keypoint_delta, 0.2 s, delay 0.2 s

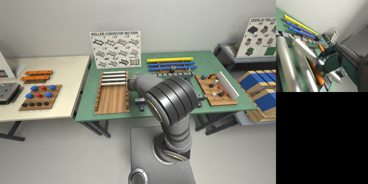R 100 547 426, 26 95 18, 78 -32 54, 20, tips 12 23 104, 20 55 106, 6 55 105. Base. Camera 1465, 0 82 57, 100 0 0

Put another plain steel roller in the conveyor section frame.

R615507548519496486504506450t501513497i499493498m499495498 B500500500
